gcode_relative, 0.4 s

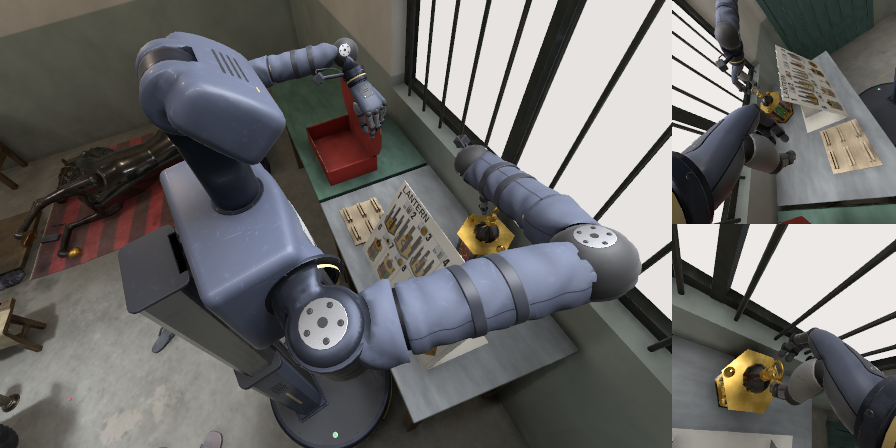R 592 -92 1057, 0 0 -100, 92 -39 0, 42, tips 15 19 124, 24 75 125, 6 76 125, -10 40 64, -22 40 58. L 471 296 1128, 0 -7 -100, -1 100 -7, 7, tips 16 -31 125, 15 -62 126, 6 -44 75, -10 -40 66, -22 -39 60. Base. Camera 52 -373 1733, 21 57 -79, 85 -51 -14

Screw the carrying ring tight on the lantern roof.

T1 G91 G1 X-0.3 Y-0.4 Z-0.9 A-0.3 B0.4 C41.2 S42.4
T1 M100 (ring) 0.0 0.0 1.0
T1 M100 (little) 0.8 -1.0 1.5
